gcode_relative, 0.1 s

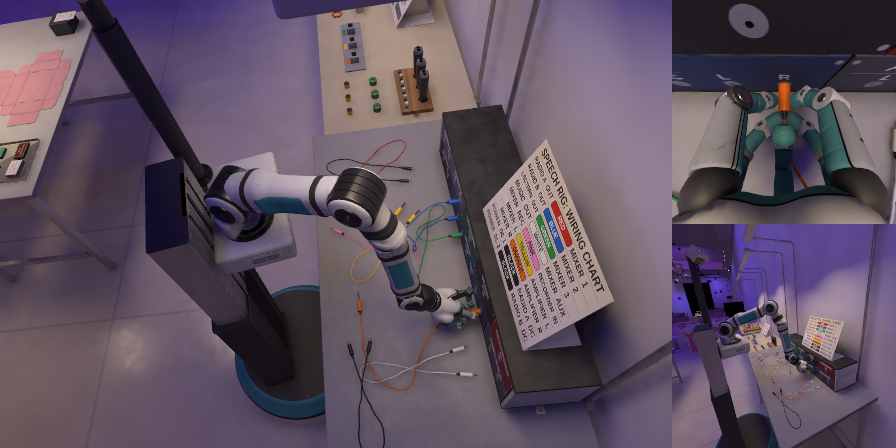R 589 -285 890, 66 -11 -74, -69 -48 -54, 20, tips 0 -25 147, 24 -8 147, 5 7 143, 12 -17 93, -8 -2 143. Base. Camera 263 -729 2225, 2 54 -84, 96 -23 -13

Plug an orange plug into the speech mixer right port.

G91 G1 X-0.5 Y0.2 Z0.4 A0.0 B0.0 C0.0 S24.2
